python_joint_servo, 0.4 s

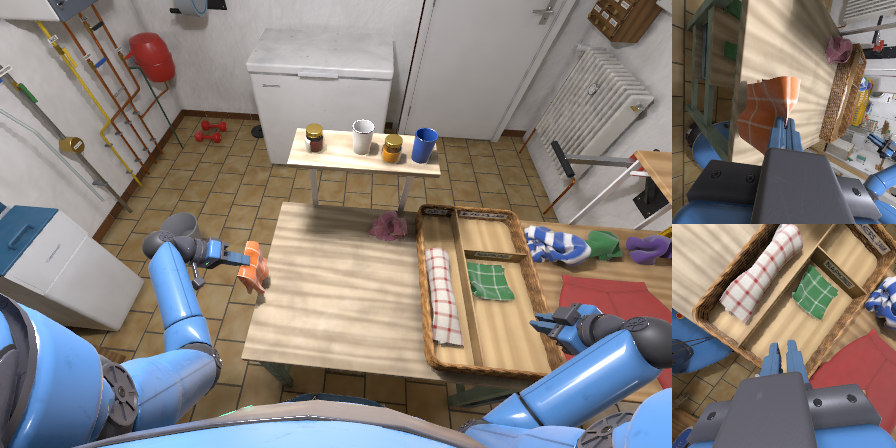R joints 54 -1 122 26 -112 -92, 359 -441 235, 40 14 -91, 73 -65 21, 12. L joints 36 12 83 47 -105 -21, 487 318 157, 26 -69 -68, 0 -70 71, 3. Torso joints 801. Base. Head 6 54. Camera 103 13 917, 58 6 -81, 10 -99 0
right.servo_j([0.940, -0.011, 2.131, 0.455, -1.954, -1.610])
right.gripper.move(0.012)
left.servo_j([0.625, 0.210, 1.454, 0.819, -1.829, -0.363])
left.gripper.move(0.003)
torso.move(0.801)
base.move(0.000, 0.000, 0.000)
head.move(0.100, 0.946)

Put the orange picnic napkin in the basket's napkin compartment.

left.servo_j([0.625, 0.209, 1.455, 0.819, -1.829, -0.362])
base.move(0.000, -0.062, 0.002)
